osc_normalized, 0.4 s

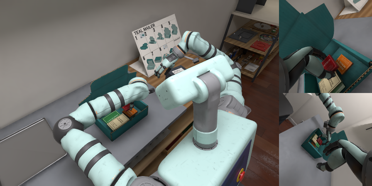R 444 -236 1044, 28 9 -96, 17 98 14, 36, tips 12 15 104, 17 64 105, 4 64 105. L 490 -40 939, 1 2 -100, -100 8 -1, 45, tips 13 -10 105, 18 -68 105, 4 -68 105. Base. Camera 23 332 1575, 52 -51 -68, -70 -71 0

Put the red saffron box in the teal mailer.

[0.000, 0.000, 0.000, 0.000, 0.000, 0.000, 0.10, 0.000, 0.000, 0.000, 0.000, 0.000, 0.000, 0.000, 0.000, 0.000, 0.047, -0.128, -0.188, -0.003, -0.006, 0.080, 0.25, 0.000, 0.000, 0.000, 0.000, 0.000, 0.000, 0.000, 0.000, 0.000, 0.000, 0.000, 0.000]
